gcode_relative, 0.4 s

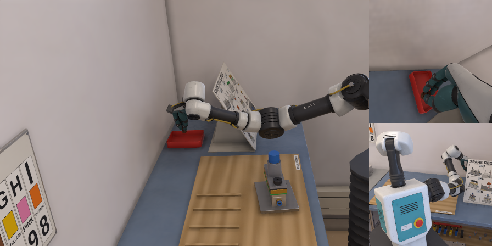R 434 -719 124, -16 -16 -97, 2 -99 16, 2, tips 14 37 124, 24 53 125, 6 56 124, -11 43 56, -22 42 51. Base. Camera 1208 596 776, -47 -79 -39, -83 55 -12

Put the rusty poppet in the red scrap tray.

G91 G1 X-34.3 Y-30.9 Z-11.3 A-1.9 B-1.7 C-14.8 S0.0
